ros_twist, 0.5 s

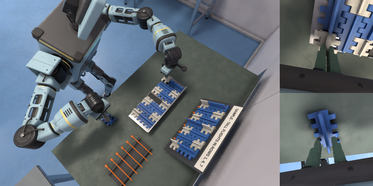R 348 -321 66, 0 0 -100, -28 -96 0, 24. L 626 56 107, 0 0 -100, -34 -94 0, 5. Base. Camera 661 -503 962, -16 40 -90, 93 36 -1

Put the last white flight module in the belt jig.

right_twist: {linear: {x: 0.000, y: 0.000, z: -0.014}, angular: {x: 0.00, y: 0.00, z: 0.00}}
right_gripper: {position: 0.024}
left_twist: {linear: {x: 0.001, y: -0.001, z: -0.020}, angular: {x: 0.00, y: 0.00, z: 0.00}}
left_gripper: {position: 0.000}
cmd_vel: {linear: {x: 0.000, y: 0.000}, angular: {z: 0.000}}
